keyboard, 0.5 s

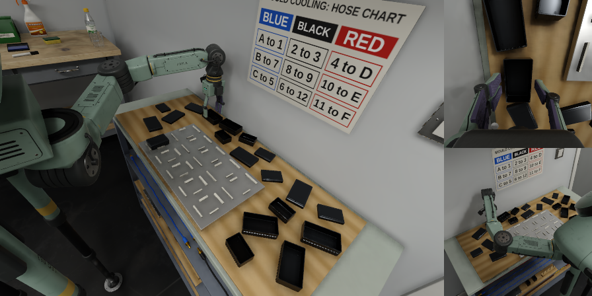R -8 491 824, 0 100 0, -78 0 -63, 64. Base. Camera 1392, 5 65 76, 100 -7 0

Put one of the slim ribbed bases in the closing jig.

> f11
